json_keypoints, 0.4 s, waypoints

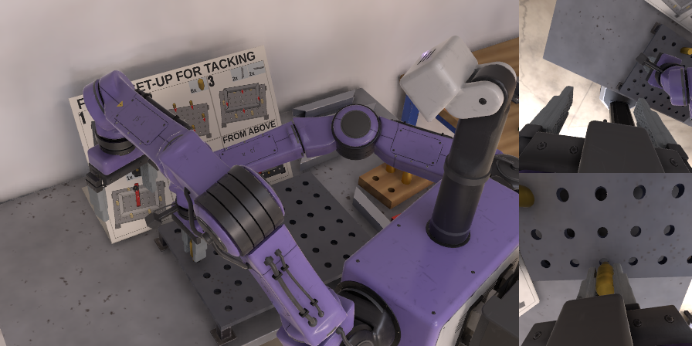R 541 106 89, 0 0 -100, -99 13 0, 24. L 519 276 376, 0 0 -100, 0 -100 0, 94. Base. Camera -244 767 1226, 50 -55 -66, -72 -69 3
{"right": {"points": [540.8, 106.1, 208.8, 562.7, 102.7, 88.8, 518.8, 108.4, 88.8]}, "left": {"points": [518.6, 275.8, 495.5, 518.7, 218.8, 375.5, 518.8, 332.8, 375.5]}, "base": [0.0, 0.0, 0.000]}

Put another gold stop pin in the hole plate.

{"right": {"points": [542.6, 104.1, 209.2, 552.9, 102.4, 89.3, 532.7, 105.0, 89.2]}, "left": {"points": [518.2, 275.3, 495.8, 518.4, 218.3, 375.8, 518.4, 332.3, 375.8]}}
